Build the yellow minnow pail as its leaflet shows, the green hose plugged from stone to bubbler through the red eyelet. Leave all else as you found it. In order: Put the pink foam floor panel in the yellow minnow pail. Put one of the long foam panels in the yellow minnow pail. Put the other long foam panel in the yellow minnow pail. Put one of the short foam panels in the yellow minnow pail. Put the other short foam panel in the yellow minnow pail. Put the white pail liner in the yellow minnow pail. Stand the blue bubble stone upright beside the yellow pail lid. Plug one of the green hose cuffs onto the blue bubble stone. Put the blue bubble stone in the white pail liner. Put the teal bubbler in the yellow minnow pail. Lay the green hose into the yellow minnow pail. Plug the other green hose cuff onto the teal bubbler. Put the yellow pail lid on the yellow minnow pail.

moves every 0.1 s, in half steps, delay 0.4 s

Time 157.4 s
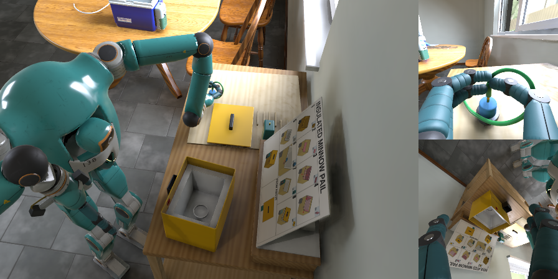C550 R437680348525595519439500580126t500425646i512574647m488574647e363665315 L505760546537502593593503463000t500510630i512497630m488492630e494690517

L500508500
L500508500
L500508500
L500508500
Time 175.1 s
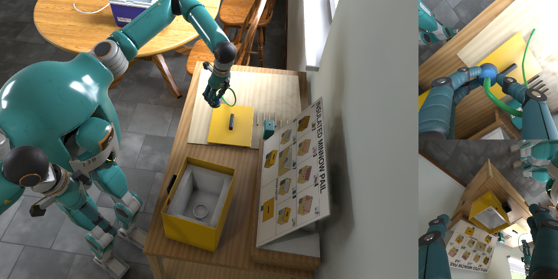C550 R437680348525595519439500580126t500425646i512574647m488574647e363665315 L508730490488599512572500569022t500520645i512481646m488480647e473663545

L495482434498462499500
L495484434500462500500
L496484432500462500500
L496484432500464500500
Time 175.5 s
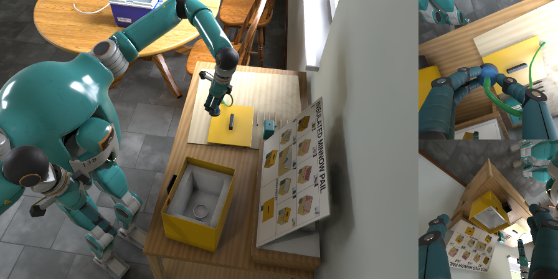C550 R437680348525595519439500580126t500425646i512574647m488574647e363665315 L507727475485598509551500586022t500520645i512481646m488480647e479661536

L496484432498464499500e515486454
L495484431497466500500e515484451
L491486426499470502500
L487494418500476500500
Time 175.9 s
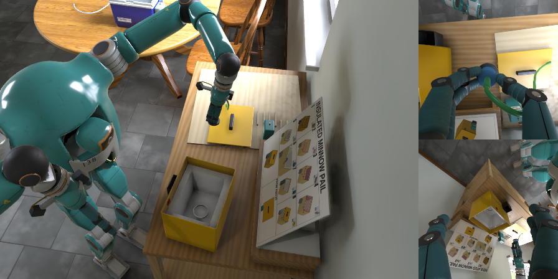C550 R437681348525595519439500580126t500425646i512574647m488574647e363665315 L506723461483599505524500597022t500520645i512481646m488480647e484659527

L488488410498482499500
L483494407500488500500
L481498403500492500500e508488410
L480502397e498476400
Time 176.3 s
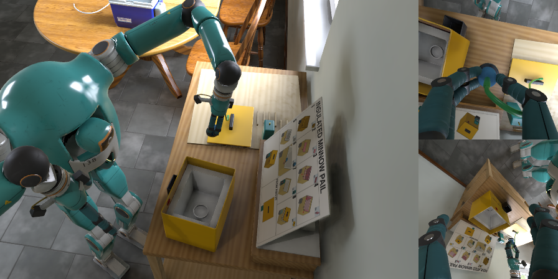C550 R437681348525595519439500580126t500425646i512574647m488574647e363665315 L505721445482598500501500600022t500520645i512481646m488480647e488657516

L478502393e489472396
L478506393e485484394
L479504399e482494401
L482512421e485504421
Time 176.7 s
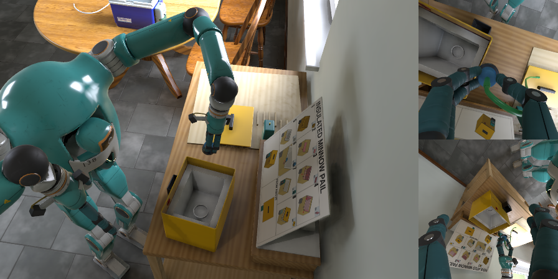C550 R437680348525595519439500580126t500425646i512574647m488574647e363665315 L502719427483598499493500600022t500520645i512482646m488480647e491655499

L486522442e489512442
L492528464e495514464
L494526478
L497518490
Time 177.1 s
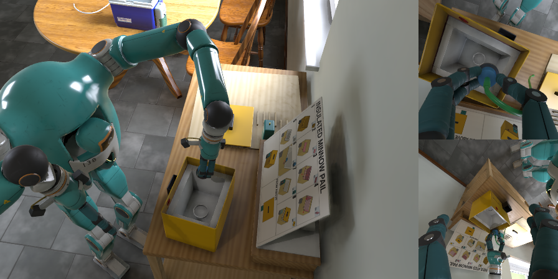C550 R437680348525595519439500580126t500425646i512574647m488574647e363665315 L497720402483598499493500600022t500520645i512482646m488480647e488651476

hold
hold
hold
L502516501
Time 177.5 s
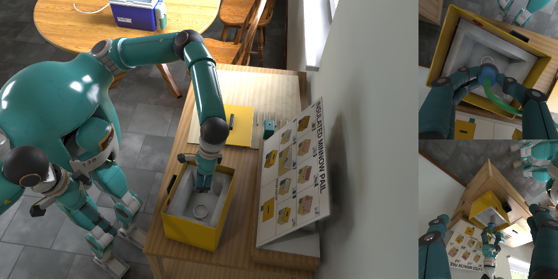C550 R437681348525595519439500580126t500425646i512574647m488574647e363665315 L495726395483598499493500600022t500520645i512482646m488480647e487654467

L502534501
L500552503
L502562501
L500572500
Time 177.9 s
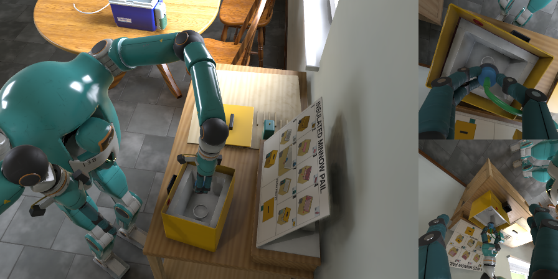C550 R437680348525595519439500580126t500425646i512574647m488574647e363665315 L495727395483599498493500600022t500520645i512482646m488480647e487655467

L500576500
L500574500
L500566500
L498552499
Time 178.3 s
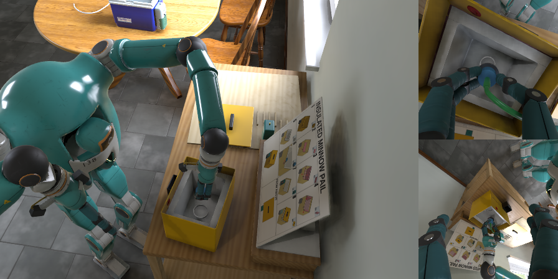C550 R437681348525595519439500580126t500425646i512574647m488574647e363665315 L496739395483598499492500600022t500520645i512482646m488480647e488659466

L500538500
L502530501
L500526500
L499516502
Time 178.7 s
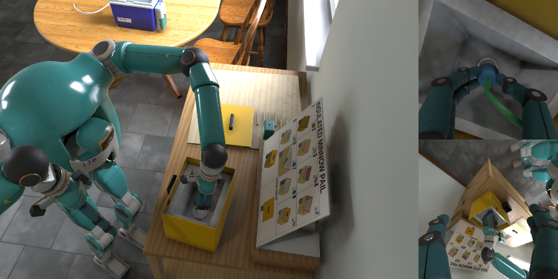C550 R437681348525595519439500580126t500425646i512574647m488574647e363665315 L495754395483598499493500600022t500520645i512482646m488480647e490668463

hold
hold
hold
hold
